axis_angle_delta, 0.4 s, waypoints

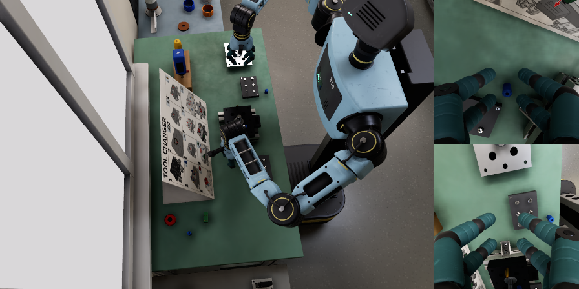R 348 -283 1000, 0 0 -100, -99 16 0, 26, tips 19 -21 131, 19 21 131, -19 21 131, -19 -21 131. L 415 85 883, -1 0 -100, 32 -95 0, 26, tips 19 21 131, 19 -21 131, -19 -21 131, -19 21 131. Base. Camera 482 577 2106, -1 -41 -91, -100 8 -2

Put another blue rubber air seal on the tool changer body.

right position: 0.0 0.0 0.0; gripper: 2.6; thumb: 0.0 0.0 0.0; index: 0.0 0.1 0.0; middle: 0.0 0.0 0.0; ring: 0.0 0.0 0.0
left position: -0.1 -0.1 -1.9; gripper: 2.6; thumb: 0.0 0.0 0.0; index: 0.0 0.0 0.0; middle: 0.0 0.0 0.0; ring: 0.0 -0.1 0.0
base: 0.0 0.0 0.0
